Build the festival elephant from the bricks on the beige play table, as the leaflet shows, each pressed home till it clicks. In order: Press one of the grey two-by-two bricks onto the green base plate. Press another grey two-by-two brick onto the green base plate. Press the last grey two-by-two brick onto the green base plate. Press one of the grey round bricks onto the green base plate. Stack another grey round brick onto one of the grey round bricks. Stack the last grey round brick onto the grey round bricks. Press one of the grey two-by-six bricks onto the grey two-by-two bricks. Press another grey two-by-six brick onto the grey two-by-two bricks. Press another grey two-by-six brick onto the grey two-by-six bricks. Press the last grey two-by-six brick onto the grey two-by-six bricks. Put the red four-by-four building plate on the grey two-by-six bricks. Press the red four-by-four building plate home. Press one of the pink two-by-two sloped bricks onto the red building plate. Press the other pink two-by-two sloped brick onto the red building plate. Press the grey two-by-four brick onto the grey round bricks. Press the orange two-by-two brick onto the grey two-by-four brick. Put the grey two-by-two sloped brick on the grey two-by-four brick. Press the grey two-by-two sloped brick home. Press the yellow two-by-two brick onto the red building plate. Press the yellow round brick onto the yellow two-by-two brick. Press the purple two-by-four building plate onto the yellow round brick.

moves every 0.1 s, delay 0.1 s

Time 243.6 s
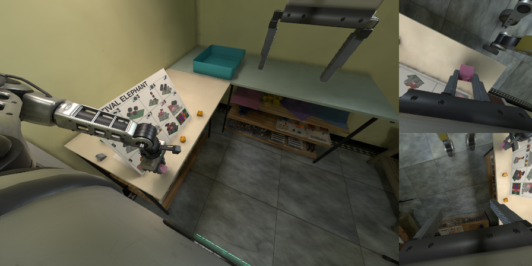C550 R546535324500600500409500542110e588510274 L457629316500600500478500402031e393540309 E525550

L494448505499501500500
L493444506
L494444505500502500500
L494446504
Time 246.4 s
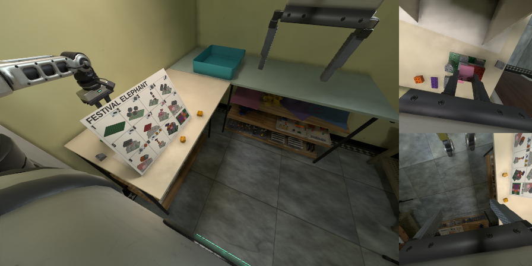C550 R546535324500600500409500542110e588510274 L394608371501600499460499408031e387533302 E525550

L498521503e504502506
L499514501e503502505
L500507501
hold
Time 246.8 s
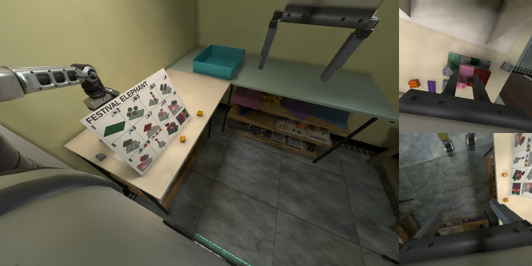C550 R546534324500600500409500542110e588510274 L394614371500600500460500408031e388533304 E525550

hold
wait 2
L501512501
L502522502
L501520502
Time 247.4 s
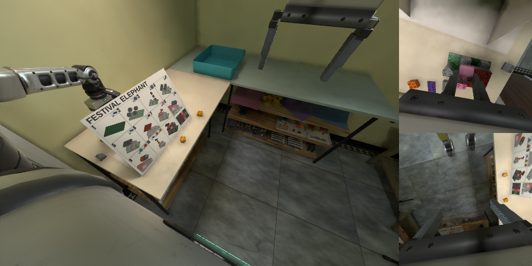C550 R546534324500600500409500542110e588510274 L394617372500600500460500408031e390535306 E525550

L500509501
L500503500
L500501499
L500501499
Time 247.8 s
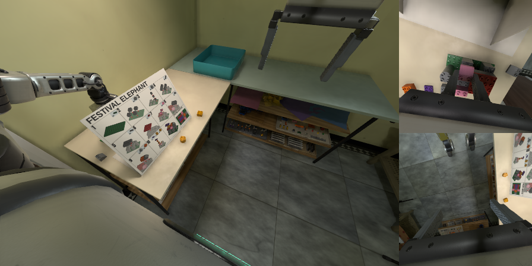C550 R546534324500600500409500542110e588510274 L394621372500600500460500408031e390536307 E525550

hold
L500501500
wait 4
L500500500501501500500
hold
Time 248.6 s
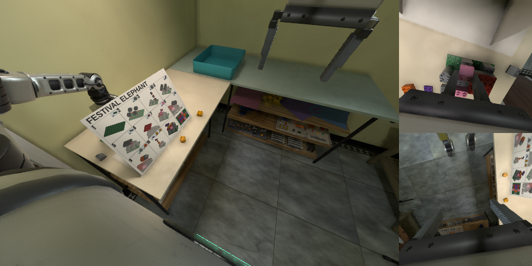C550 R546535324500600500409500542110e588510274 L394621372500600500459500409031e390536307 E525550

L500500499
L500501499
L500502500
hold
hold
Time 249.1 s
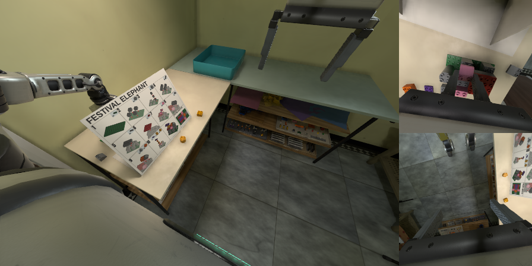C550 R546534324500600500409500542110e588510274 L394621372500600501459501409031e390535307 E525550

hold
hold
L500501500
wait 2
L500504500
L500506500500500501500
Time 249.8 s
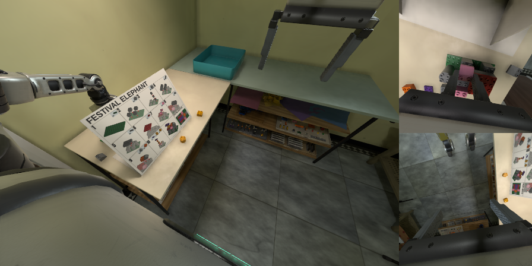C550 R546534324500600500409500542110e588510274 L394622372500600501459501409031e390536307 E525550

hold
L500504500499500500500
hold
hold
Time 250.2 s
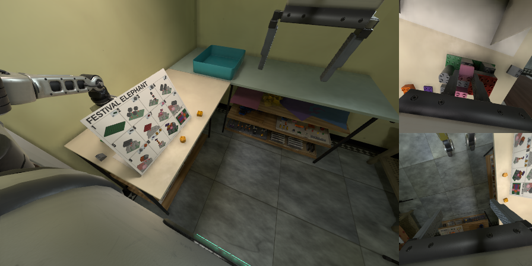C550 R546534324500600500409500542110e588510274 L394622372500600500459500409031e390536307 E525550

L500503500
L500502500500500500515
L500502500500500500510
hold
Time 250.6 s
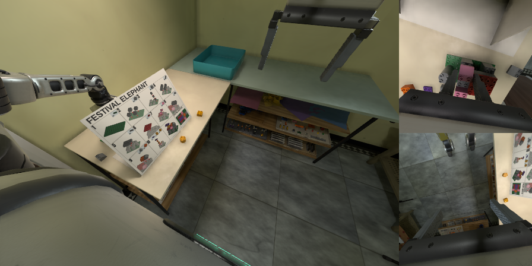C550 R546535324500600500409500542110e588510274 L394623372500600500459500409040e390536307 E525550

hold
L500498500
L499488501
L498476501
L498465500
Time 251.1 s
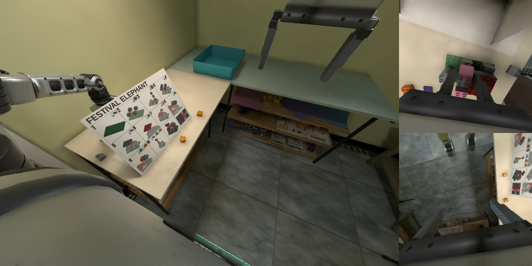C550 R546534324500600500409500542110e588510274 L394620372500600500459500409041e389535305 E525550

L498456500
L499450500
L500448500
L500447501
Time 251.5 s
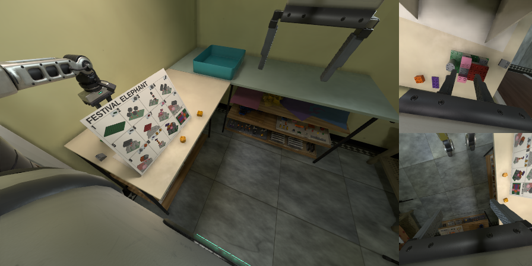C550 R546534324500600500409500542110e588510274 L393600372500600501459500409041e386531301 E525550

L500447502
L500447501
L501447500
L501450499
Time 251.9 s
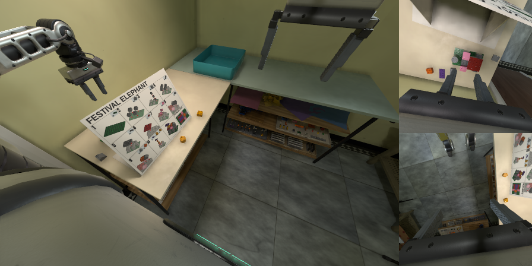C550 R546535324500600500409500542110e588510274 L393578372500600501459500409041e386529301 E525550

L502456499
L502467499
L501477499
L500488500
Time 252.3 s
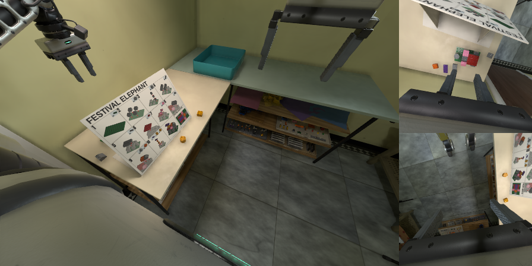C550 R546535324500600500409500542110e588510274 L394560372500600500459500409041e387527303 E525550

hold
hold
hold
B503500500
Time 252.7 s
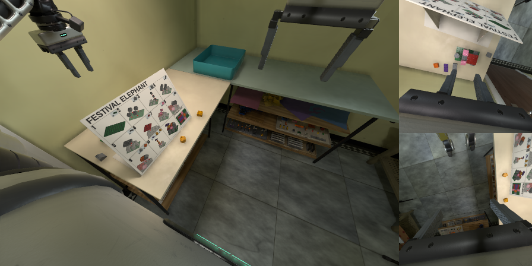C550 R546534324500600500409500542110e588510274 L394559372500600500459500409041e388526304 E525550

B510500501
B520500501
B531500502
L501501501 B541500502
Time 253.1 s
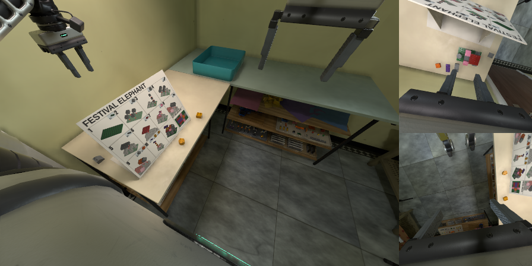C550 R546534324500600500409500542110e588510274 L394559372500600500459500409041e388527304 E525550

B549500503
B556500503
B562500503
B566500503
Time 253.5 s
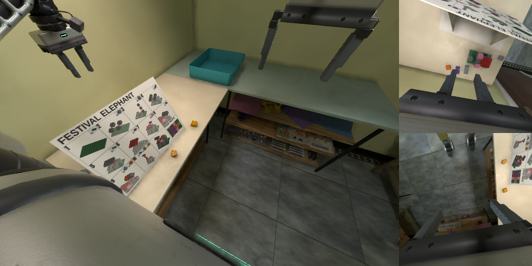C550 R546534324500600500409500542110e588510274 L394559372500600500459500409041e388527304 E525550

B568501504
B569501504
B568500504
B565500504
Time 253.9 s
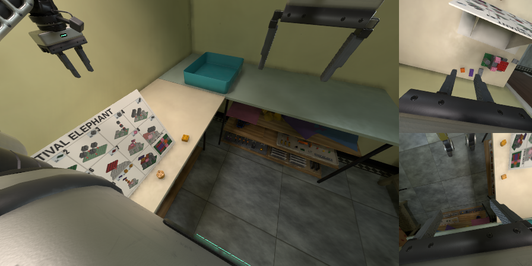C550 R546535324500600500409500542110e588510273 L394559372500600500459500409041e388527303 E525550

B561500504
B555500503
B548500503
B539500502
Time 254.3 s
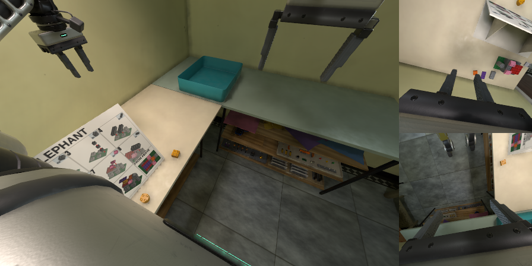C550 R546535323500600500409500542110e588510273 L394559372500600500459500409041e387526303 E525550

B530500502
B520500501
hold
hold
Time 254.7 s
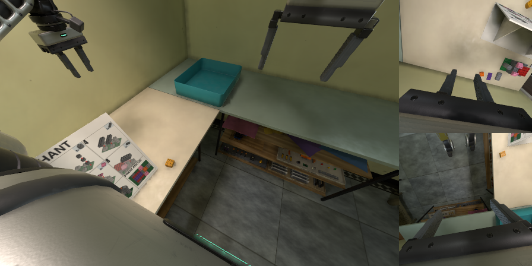C550 R546535323500600500409500542110e588510273 L394559371500600500459500409041e387526303 E525550

hold
hold
hold
hold
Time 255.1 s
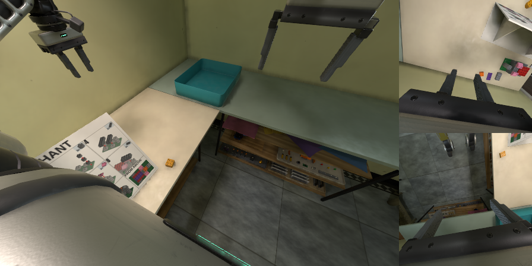C550 R546535324500600500409500542110e588510273 L394559372500600500459500409041e388527303 E525550

hold
L493507493500500500510
L484516486
L475526479
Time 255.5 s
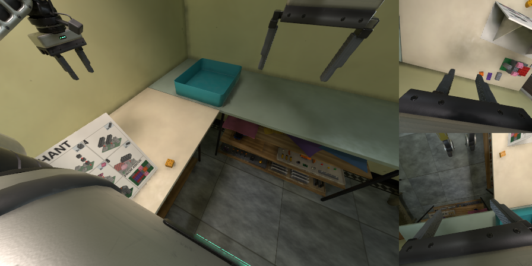C550 R546535324500600500409500542110e588510274 L391562369500600500459500409051e385527300 E525550

L471533475
L468535473
L468534472500499500500
L469535472
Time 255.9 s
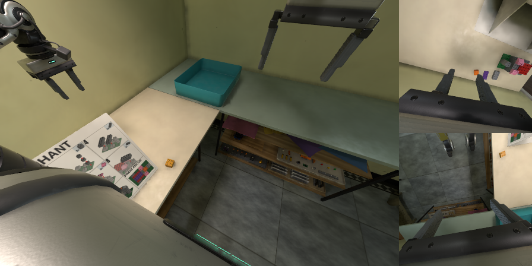C550 R546534324500600500409500542110e588510274 L378576358500600500460500408051e378529286 E525550

L470536471
L470536471e492502472
L471536471500499500500e494504475
L471536471e495503478
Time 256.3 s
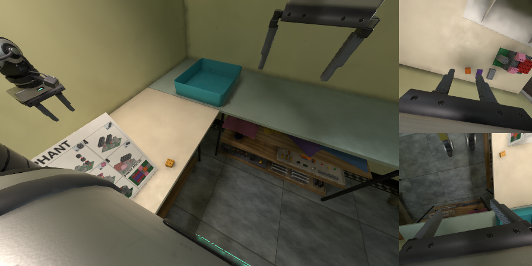C550 R546534324500600500409500542110e588509274 L365591346500600500461500408051e375529274 E525550

L471536471e496501482
Re501500500 L470536471e498502485
L468536471500499500500e499504489
L468536470e500506490
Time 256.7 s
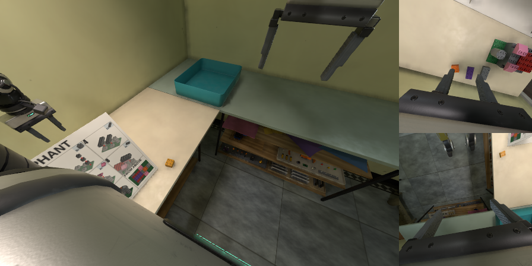C550 R546534324500600500409500542110e588510274 L353607333500600500461500408051e374530268 E525550

L468536469e500507492
L470534471e500509497
L473530474e500513499
L478525480e501512501
